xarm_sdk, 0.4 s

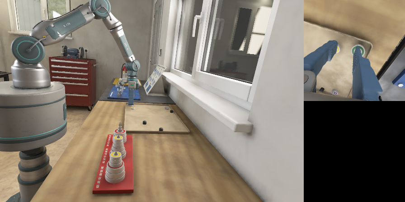R 568 -7 828, -6 -13 -99, 39 91 -14, 46. Base. Camera 116 -991 1156, 51 81 -27, 86 -51 9
arm.set_servo_cartesian([568.0, -7.1, 828.4, -172.0, 0.0, 156.8])
arm.set_gripper_position(436)
base.move(0.0, 0.0, 0.0)

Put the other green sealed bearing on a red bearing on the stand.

arm.set_servo_cartesian([586.5, -30.1, 827.1, -172.0, 0.0, 156.8])
base.move(0.0, -0.2, 0.0)
